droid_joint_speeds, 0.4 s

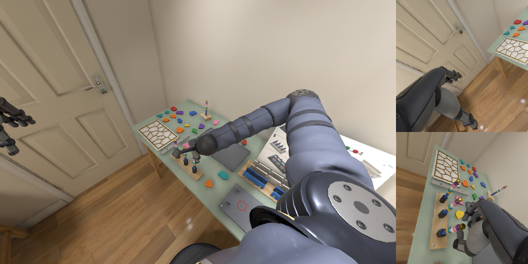R joints 91 58 -115 131 35 -74 100, 454 -222 147, 0 -1 -100, 98 -20 0, 12, tips 18 28 106, 17 66 108, 7 44 73, -10 40 65, -22 39 58. L joints 76 37 -35 106 55 -115 42, 549 217 439, 0 0 -100, -100 0 0, 96, tips 15 12 123, 21 -106 124, 4 -106 125, -13 -107 122, -28 -104 102. Torso joints 752. Base. Head -31 44. Camera 121 -42 668, 62 -37 -69, -51 -86 0

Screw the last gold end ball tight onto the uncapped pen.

[0.38, 0.33, -0.38, -0.27, 0.68, 1.45, -2.13, 0.87, 0.000, 0.000, 0.000, 0.000, 0.000, 0.000, 0.000, 0.000, 0.000, 0.000, 0.000, 0.003, 0.000, 0.000, 0.000, 0.00, 0.01, -0.01, -0.01, 0.00, 0.01, 0.00, 0.00, 0.000, 0.000, 0.000, 0.000, 0.000, 0.000, 0.000, 0.000, 0.000, 0.000, 0.000, 0.000, 0.000, 0.000, 0.000, 0.000, 0.000, 0.000, 0.000, 0.00, 0.00]
